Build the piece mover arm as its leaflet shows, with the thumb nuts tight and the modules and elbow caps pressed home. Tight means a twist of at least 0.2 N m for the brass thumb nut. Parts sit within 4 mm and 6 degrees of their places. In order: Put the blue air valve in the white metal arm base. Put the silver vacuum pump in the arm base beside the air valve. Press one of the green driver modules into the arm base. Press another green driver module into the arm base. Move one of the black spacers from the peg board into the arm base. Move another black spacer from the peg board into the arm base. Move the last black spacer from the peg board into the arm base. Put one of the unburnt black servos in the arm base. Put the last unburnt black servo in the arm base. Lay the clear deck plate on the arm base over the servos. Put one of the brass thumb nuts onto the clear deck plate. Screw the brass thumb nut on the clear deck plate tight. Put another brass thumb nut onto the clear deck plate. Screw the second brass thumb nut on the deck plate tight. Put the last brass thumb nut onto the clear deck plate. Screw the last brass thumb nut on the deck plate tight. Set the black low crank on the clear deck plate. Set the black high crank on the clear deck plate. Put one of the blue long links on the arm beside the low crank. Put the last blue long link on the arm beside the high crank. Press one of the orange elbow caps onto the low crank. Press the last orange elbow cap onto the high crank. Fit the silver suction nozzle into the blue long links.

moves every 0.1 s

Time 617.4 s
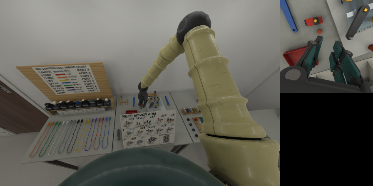C546 R505683390502600500588499452028e551520354 E495545

R457501478500486498500
R456500479500486498500
R456499479499486498500e466501495
R457499478499486498500e470503496
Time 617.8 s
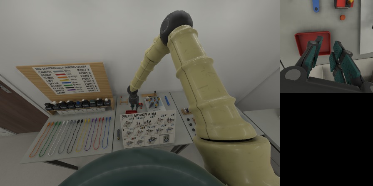C546 R485683380505600500596495473028e534519352 E495545

R458499478499486498504
R457499479499486498500
R456499479499486498500e469505494
R456499479499486497497e471506494
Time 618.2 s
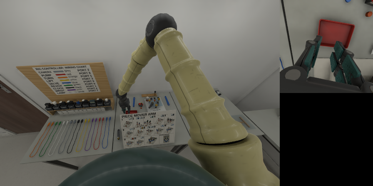C546 R467683370509600501599491494032e520521349 E495545

R456499479499486498500
R456499480499487498500e472508493
R457499479499488498500e480514498
R460501474499492499500e493520506
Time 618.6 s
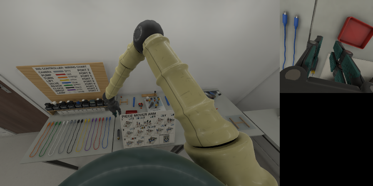C546 R448682360513599501598487513029e508525347 E495545

R467502469e496519506
R479503463e497514505
R491505456e501511505
R505510454e505511506
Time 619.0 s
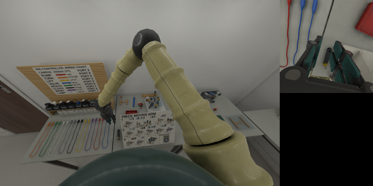C546 R440685343512599501598488514029e507532349 E495545

R515515458e510516509
R519519471e508516509
R519522482
R514518490
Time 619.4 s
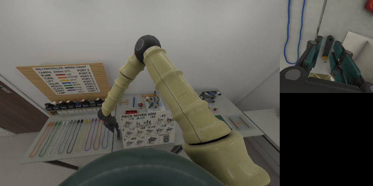C546 R448693331512599501598488514029e508538351 E495545

R510513495e499507502
R505508498
R502505501
R500503501e504507503
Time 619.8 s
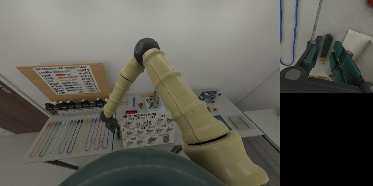C546 R450697331512599501598488514029e508541352 E495545

R499502500e509510506
Re510511506
R500501500e509509506
hold
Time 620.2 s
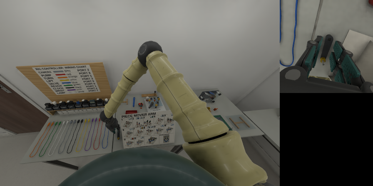C546 R450697331512599501598488514029e512545355 E495545

hold
hold
hold
hold
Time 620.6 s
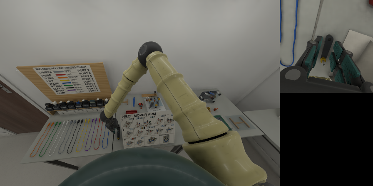C546 R450697331512599501598488514029e512545355 E495545

Re495496497
Re485488491
Re477482485
Re475481483
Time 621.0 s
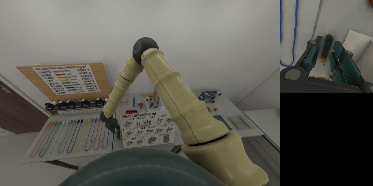C546 R450697331512599501598488514029e506540351 E495545

Re477483484
hold
hold
hold
